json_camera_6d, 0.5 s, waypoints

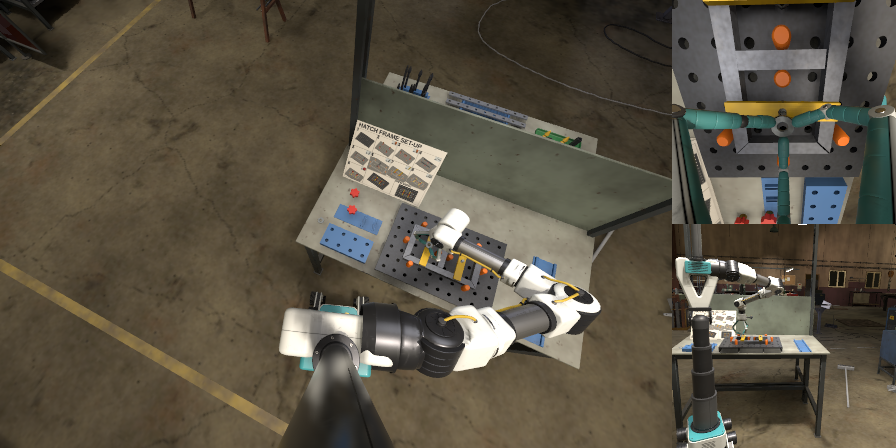R 404 100 1177, 1 36 93, -82 54 -20, 25, tips 0 -18 166, 16 9 167, -17 9 167. Base. Camera 2041, -1 -36 -93
{"arm": {"position": [0.404, 0.100, 1.177], "rotation": [0.572, 0.763, -0.300, -0.820, 0.536, -0.200], "gripper": 0.025, "thumb": [0.000, -0.018, 0.166], "index": [0.016, 0.009, 0.167], "middle": [-0.017, 0.009, 0.167]}, "base": [0.000, 0.000, 0.000]}

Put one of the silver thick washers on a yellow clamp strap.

{"arm": {"position": [0.411, 0.106, 1.179], "rotation": [0.572, 0.763, -0.301, -0.820, 0.536, -0.201], "gripper": 0.010, "thumb": [0.000, -0.017, 0.165], "index": [0.012, 0.008, 0.165], "middle": [-0.014, 0.007, 0.166]}, "base": [0.000, 0.000, 0.000]}
